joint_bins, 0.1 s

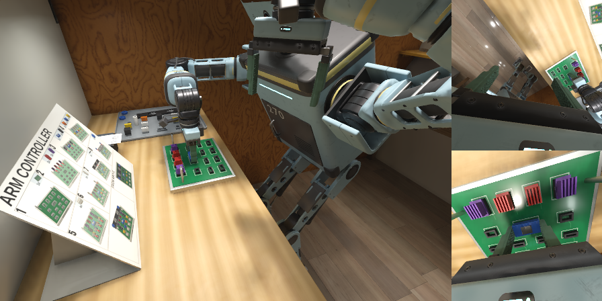R joints 119 32 -93 115 -94 87 -88, 438 -100 843, 1 -1 -100, -15 -99 0, 51. L joints 162 52 -85 114 -49 112 -78, 354 241 1160, 0 0 -100, 52 -86 0, 110. Torso joints 351. Base. Camera 630 556 1293, -38 -75 -54, -89 45 0

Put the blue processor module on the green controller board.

128 128 128 128 128 128 128 141 128 128 128 128 128 128 128 255 128 128 128 128
